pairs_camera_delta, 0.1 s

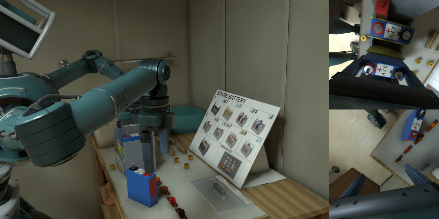R -18 118 744, 4 97 23, 29 -23 93, 110. L -112 119 1164, 4 97 24, 94 -12 31, 100. Base. Camera 1289, -5 -97 -23

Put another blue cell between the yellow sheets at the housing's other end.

R: position x=+0 y=+0 z=+0 | L: position x=-1 y=-3 z=+0 rotation rx=+0.0 ry=-0.1 rz=+0.1 grip=-10 | base forward=+0 left=+0 turn_left=+0.0
